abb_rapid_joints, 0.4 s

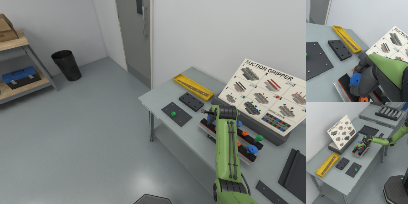R joints 21 10 96 -80 16, 586 -245 992, 1 0 -100, 96 -28 1, 29, tips 15 23 124, 25 66 125, 5 68 125, -10 43 56. Torso joints 844. Base. Camera 123 15 1598, 66 11 -74, 17 -99 0
MoveAbsJ [20.7,10.3,95.5,-80.2,15.8], vmax, fine, tool0;
g_MoveTo 29.0;
Set_thumb [15.2,22.9,124.5];
Set_index [25.3,66.2,124.9];
Set_middle [4.7,67.7,124.8];
Set_ring [-9.9,43.4,56.0];
Set_torso [844.4];
Set_base [0.0,0.0,0.0];

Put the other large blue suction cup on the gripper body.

MoveAbsJ [20.8,10.5,95.9,-81.1,15.7], vmax, fine, tool0;
g_MoveTo 14.4;
Set_thumb [18.6,59.5,110.7];
Set_index [22.1,49.8,119.4];
Set_middle [5.1,51.3,118.7];
Set_ring [-9.9,43.5,55.9];
